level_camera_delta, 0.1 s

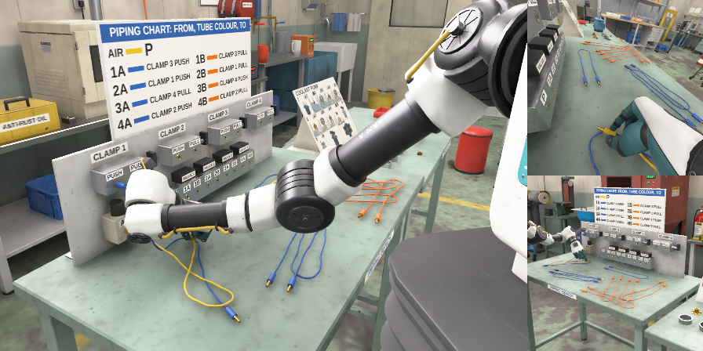R -165 499 838, -17 91 38, 92 0 40, 1, tips 15 35 125, 16 57 126, 7 44 66, -10 42 58, -21 41 53. Base. Camera 528, 0 38 92, 100 -1 0

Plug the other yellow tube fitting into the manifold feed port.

R518497514500501500499t501507498i501493498m500500500r500501499l500500500 B500500500
